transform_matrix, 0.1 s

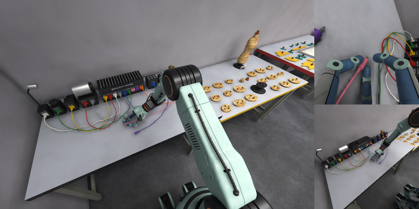R 524 200 20, 0 84 -54, 87 27 42, 21, tips 0 -16 147, 20 12 147, -14 8 147. Base. Camera 47 181 681, 62 -24 -75, -37 -93 0
matrix: -0.497 0.868 0.000 0.524 0.472 0.270 0.839 0.200 0.728 0.417 -0.544 0.020; gripper: 0.021; thumb: 0.000 -0.016 0.147; index: 0.020 0.012 0.147; middle: -0.014 0.008 0.147
base: 0.000 0.000 0.000

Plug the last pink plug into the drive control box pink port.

matrix: -0.497 0.868 0.000 0.524 0.472 0.271 0.839 0.198 0.728 0.417 -0.544 0.025; gripper: 0.020; index: 0.021 0.013 0.147
